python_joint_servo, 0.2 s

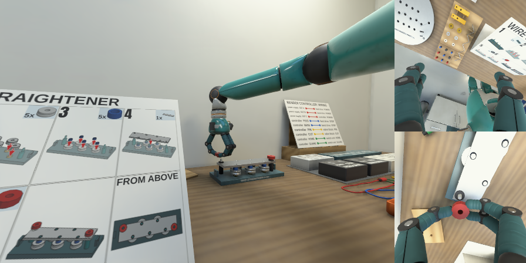R joints 92 85 -83 81 103 -83 -165, 501 -458 87, -2 0 -100, -100 0 2, 20, tips 0 -20 129, 12 16 130, -12 16 130. L joints 131 69 -84 71 -65 114 -55, 488 283 377, 0 0 -100, 0 -100 0, 126, tips 0 75 145, 12 -74 147, -12 -74 147. Torso joints 465. Base. Head -41 2. Camera 176 -60 203, 75 -66 -4, -66 -75 0
right.servo_j([1.609, 1.483, -1.448, 1.412, 1.797, -1.453, -2.878])
right.gripper.move(0.020)
right.move_thumb(0.000, -0.020, 0.129)
right.move_index(0.012, 0.016, 0.130)
right.move_middle(-0.012, 0.016, 0.130)
left.servo_j([2.288, 1.198, -1.463, 1.235, -1.131, 1.993, -0.966])
left.gripper.move(0.126)
left.move_thumb(0.000, 0.075, 0.145)
left.move_index(0.012, -0.074, 0.147)
left.move_middle(-0.012, -0.074, 0.147)
torso.move(0.465)
base.move(0.000, 0.000, 0.000)
head.move(-0.721, 0.037)

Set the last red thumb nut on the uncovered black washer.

right.servo_j([1.607, 1.478, -1.446, 1.404, 1.790, -1.451, -2.905])
right.gripper.move(0.005)
right.move_thumb(0.000, -0.014, 0.127)
right.move_index(0.012, 0.011, 0.127)
right.move_middle(-0.012, 0.012, 0.129)
head.move(-0.720, 0.037)
